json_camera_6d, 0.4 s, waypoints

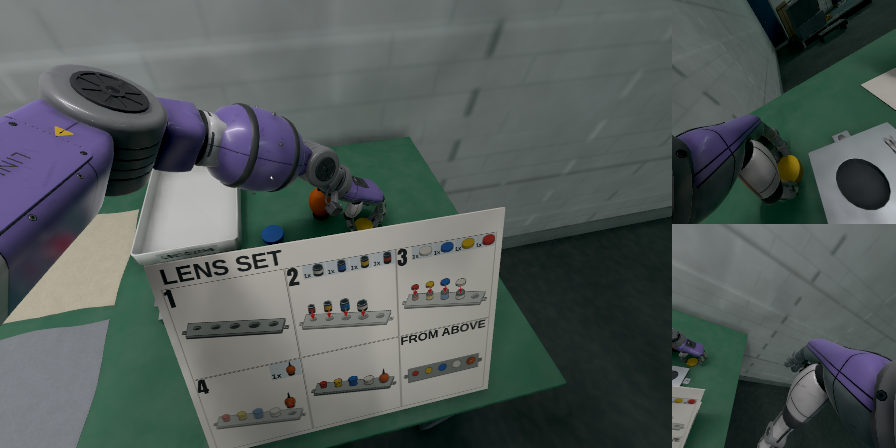R 324 -131 169, 0 64 77, 21 -75 63, 96, tips 15 -12 123, 21 106 124, 4 106 125, -13 107 122. L 62 -1 685, 0 64 76, -91 32 -27, 34, tips 15 -22 124, 24 -71 125, 5 -70 125, -10 -40 62. Base. Head 12 50. Camera 540, 0 -64 -77
{"right": {"position": [0.324, -0.131, 0.169], "rotation": [-0.978, -0.157, 0.135, 0.207, -0.751, 0.627], "gripper": 0.096, "thumb": [0.015, -0.012, 0.123], "index": [0.021, 0.106, 0.124], "middle": [0.004, 0.106, 0.125], "ring": [-0.013, 0.107, 0.122]}, "left": {"position": [0.062, -0.001, 0.685], "rotation": [0.423, 0.693, -0.585, -0.906, 0.325, -0.270], "gripper": 0.034, "thumb": [0.015, -0.022, 0.124], "index": [0.024, -0.071, 0.125], "middle": [0.005, -0.070, 0.125], "ring": [-0.010, -0.040, 0.062]}, "base": [0.000, 0.000, 0.000], "head": [0.209, 0.874]}

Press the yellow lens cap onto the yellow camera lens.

{"right": {"position": [0.324, -0.131, 0.169], "rotation": [-0.978, -0.157, 0.135, 0.207, -0.751, 0.627], "gripper": 0.096, "thumb": [0.015, -0.012, 0.123], "index": [0.021, 0.106, 0.124], "middle": [0.004, 0.106, 0.125], "ring": [-0.013, 0.107, 0.122]}, "left": {"position": [0.062, -0.001, 0.685], "rotation": [0.423, 0.693, -0.585, -0.906, 0.325, -0.270], "gripper": 0.019, "thumb": [0.019, -0.059, 0.110], "index": [0.022, -0.049, 0.118], "middle": [0.006, -0.050, 0.117], "ring": [-0.010, -0.041, 0.057]}, "base": [0.000, 0.000, 0.000], "head": [0.209, 0.873]}
